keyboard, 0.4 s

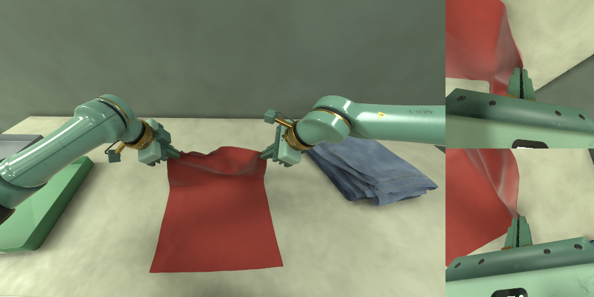R 134 348 312, -34 87 35, 27 -27 92, 2. L -150 347 313, 34 87 35, -27 -27 92, 3. Base. Head 0 46. Camera 1307, 0 72 70, 100 0 0

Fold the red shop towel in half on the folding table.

R> x2 L> z2
